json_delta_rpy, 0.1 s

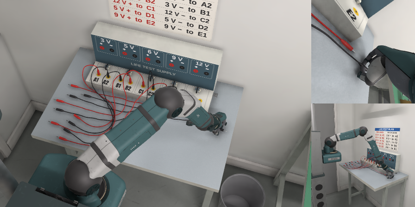R 598 -336 -3, -5 -28 -96, 98 -19 0, 0, tips 18 37 105, 19 56 107, 7 45 63. Base. Camera -316 -374 1517, 52 20 -83, 36 -93 0

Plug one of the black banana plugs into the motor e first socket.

{"arm": {"position": {"x": 0.4, "y": -0.4, "z": 7.3}, "thumb": {"thumb_x": -0.4, "thumb_y": -1.2, "thumb_z": 0.6}}}
